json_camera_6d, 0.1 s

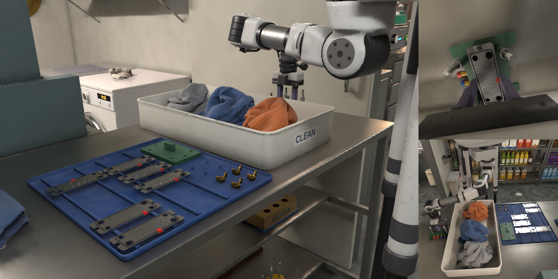R 302 -143 1400, 2 94 33, 72 21 -66, 49. Base. Camera 403, -3 -94 -33
{"arm": {"position": [0.302, -0.143, 1.400], "rotation": [0.690, -0.254, 0.678, 0.723, 0.210, -0.658], "gripper": 0.049}, "base": [0.000, 0.000, 0.000]}

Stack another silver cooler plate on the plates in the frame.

{"arm": {"position": [0.302, -0.142, 1.401], "rotation": [0.690, -0.253, 0.678, 0.723, 0.210, -0.658], "gripper": 0.064}, "base": [0.000, 0.000, 0.000]}
